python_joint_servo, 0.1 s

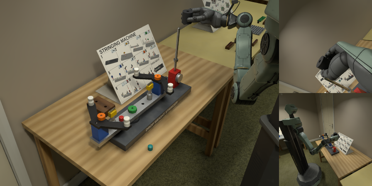R joints 16 27 111 78 -84 52, 630 110 406, -13 99 -2, 99 13 -7, 40, tips 14 27 148, 27 85 150, 5 87 150, -16 74 145. Torso joints 561. Base. Camera -584 579 895, 79 -15 -59, -19 -98 1
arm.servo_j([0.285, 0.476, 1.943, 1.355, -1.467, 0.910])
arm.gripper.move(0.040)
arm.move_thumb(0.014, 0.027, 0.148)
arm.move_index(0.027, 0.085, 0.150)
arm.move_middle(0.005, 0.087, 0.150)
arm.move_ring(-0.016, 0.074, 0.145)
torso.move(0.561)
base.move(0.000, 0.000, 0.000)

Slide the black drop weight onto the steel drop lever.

arm.servo_j([0.274, 0.464, 1.968, 1.347, -1.463, 0.924])
arm.gripper.move(0.025)
arm.move_thumb(0.021, 0.061, 0.137)
arm.move_index(0.026, 0.062, 0.143)
arm.move_middle(0.005, 0.074, 0.146)
